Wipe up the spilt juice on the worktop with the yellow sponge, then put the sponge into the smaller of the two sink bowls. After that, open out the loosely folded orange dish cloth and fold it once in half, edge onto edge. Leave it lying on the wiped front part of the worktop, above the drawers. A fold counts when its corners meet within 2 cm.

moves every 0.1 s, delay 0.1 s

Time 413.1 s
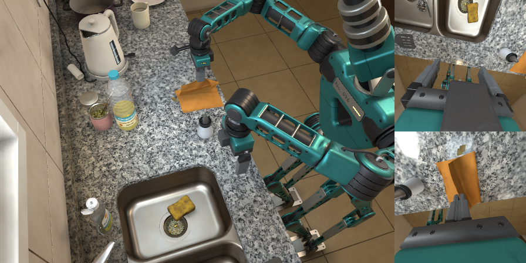C555 R502732472502600494474506596001e554684527 L524701371500600500471500596094e587659333

hold
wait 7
R500500500499500499500
R500503500496500498500
R499507500491500498500
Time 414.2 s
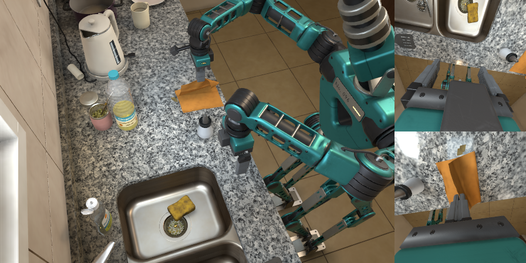C555 R502732472503600493474508596001e554684527 L524701371500600500471500596094e587659333

R499510500486500497500
R499512499483500496500
R499513499482500495500
R499513499482501495500
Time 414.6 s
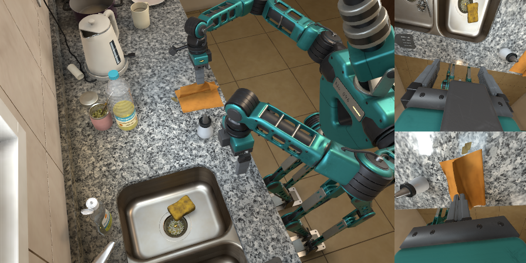C555 R502737472508595471475530592001e557690531 L524701371500600500471500596094e587659333

R499513499482501496500
R499512500482500496500
R500512500483500496500
R500513502485500496500
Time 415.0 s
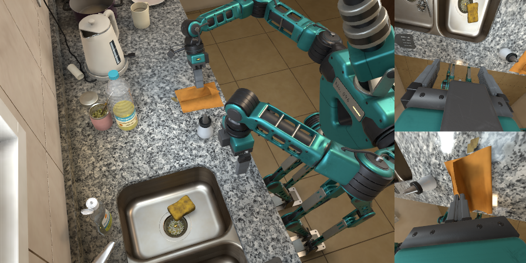C555 R501742472514585449479553582001e559694534 L524701371500600500471500596094e587659333

R500513505490500497500
R501512507495500499500
R502510507498500500500
R502508506
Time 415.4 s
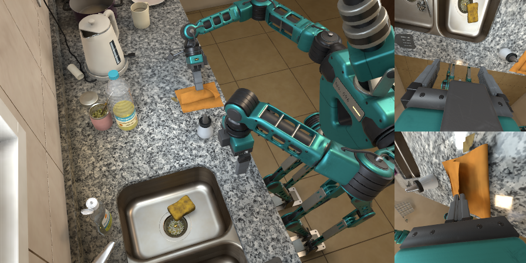C555 R501747474517575436481566573001e560697535 L524701371500600500471500596094e587659333

R500505503
R500502501
hold
hold
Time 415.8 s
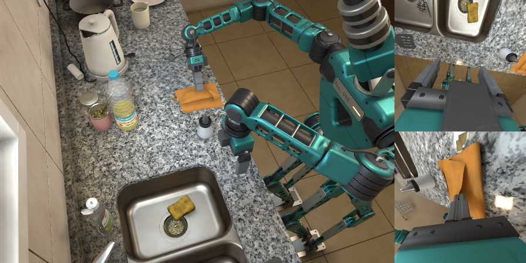C555 R502750475517575436481566572001e561698535 L524701371500600500471500596094e587659333

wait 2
R497500503499498500500
R494500506498497499500e492498494
R492500509497495499500
R491500510496494499500
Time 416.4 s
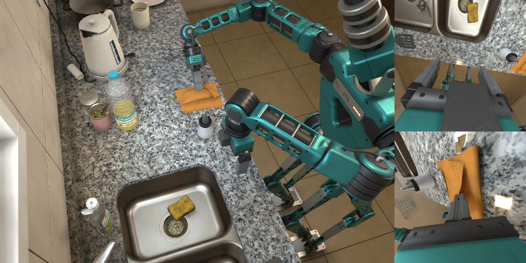C555 R501750477519574435480568571001e559698534 L524701371500600500471500596094e587658333

R492501509497495499500
R493500507498496499500
R496500504
hold
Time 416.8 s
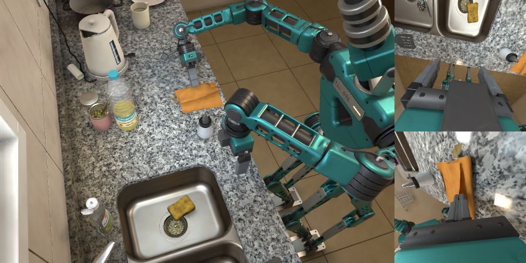C555 R497750481526570433476571566001e554699529 L524701371500600500471500596094e587658333

hold
hold
hold
R501498497503501501500
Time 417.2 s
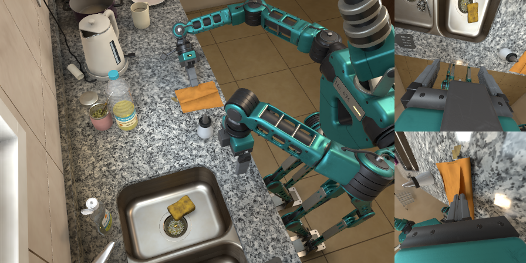C555 R497750481526570434476571566001e554699529 L524701371500600500471500596094e587658333

R503496493506502502500
R505494488510503504500
R506493485514503505500
R506495484516503505500
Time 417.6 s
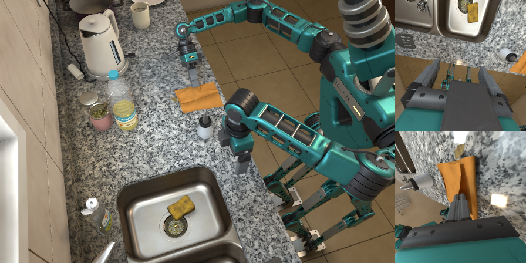C555 R498748477520579442475561575001e557696532 L524701371500600500471500596094e587658333

R505497484516503505500
R505500484516503504500
R505502483516502504500
R506504484516501505500e490489489
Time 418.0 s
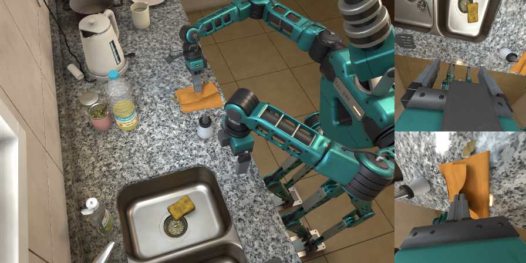C555 R501747470512592463475539589001e555692530 L524701371500600500471500596094e587658333

R505505485516501505500e489488487
R504506486516502504500e487491484
R504507488515501504500e487492483
R504508489514500504500e487492482
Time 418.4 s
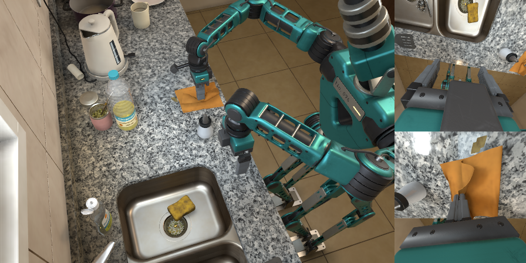C555 R502749464505598483475517595001e551688525 L524701371500600500471500596094e587659333

R503508490514500504500
R503509491515500504500
R503509491514500503500
R502507493511500503500
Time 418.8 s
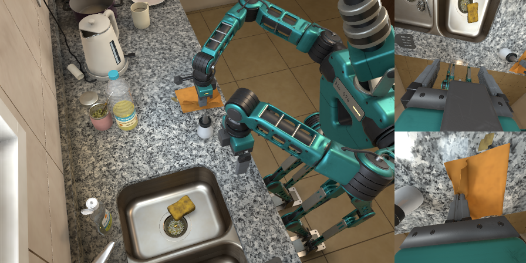C555 R504753459498600506475494597001e545685516 L524701371500600500471500596094e587659333

R501505495509500502500
R501503497505500501500
hold
hold
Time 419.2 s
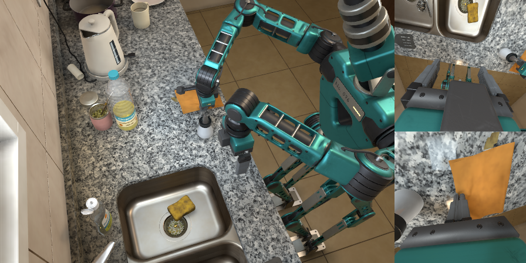C555 R505755457495598519475480595001e541684509 L524701371500600500471500596094e587659333

R500499500500500500516
hold
hold
hold
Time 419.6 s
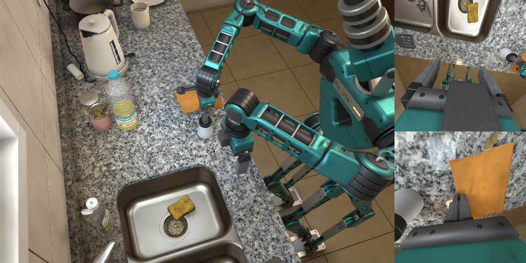C555 R505755457495598519475480595014e542684509 L524701371500600500471500596094e587659333

hold
hold
hold
R500495500
R501490499
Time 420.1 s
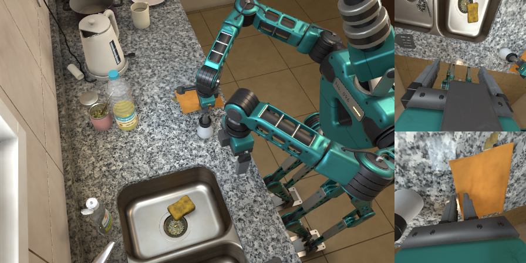C555 R505754457495598519475480595017e542684509 L524701371500600500471500596094e587659333

R501482499
R500475499499500499513
R499469500497500499500
R499465502495500499533
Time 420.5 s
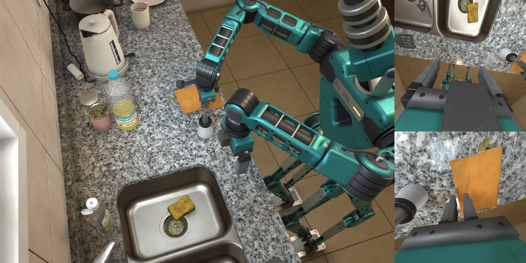C555 R505744457496598517475482595027e543680511 L524701371500600500471500596094e587659333

R499459504493500498500
R499455504492500497529e510487510
R499459504492500498500e509488508
R499466504494500498516e507491506
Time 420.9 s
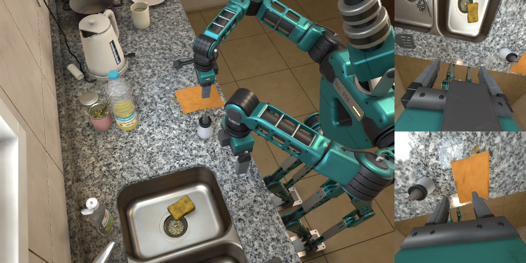C555 R504725458499600505475494597063e547675515 L524701371500600500471500596094e587659333

R499476503496500499500
R499486501497500499500
R500494500
hold
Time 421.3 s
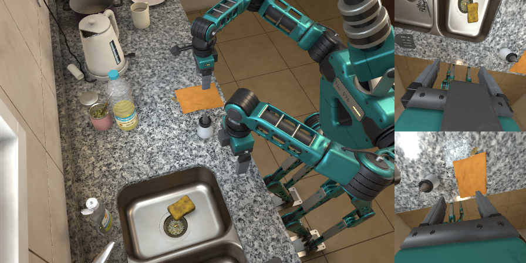C555 R504718459500600501474500597070e549674516 L524701371500600500471500596094e587659333

R500500500
hold
hold
hold
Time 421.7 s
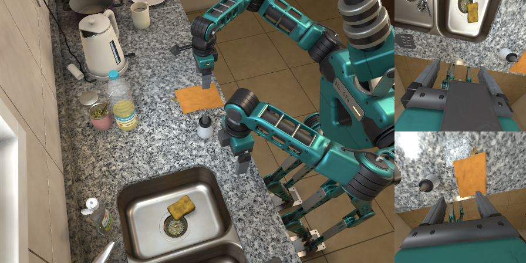C555 R504718459500600501474499597070e548674516 L524701371500600500471500596094e587659333

hold
hold
hold
hold
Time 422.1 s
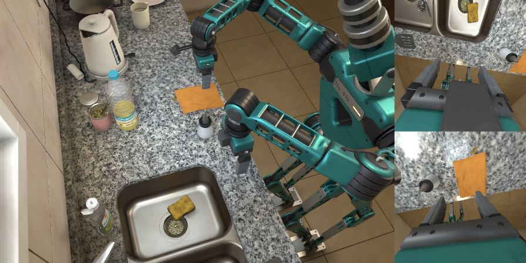C555 R504718459500600501474499597070e548674516 L524701371500600500471500596094e587659333

done
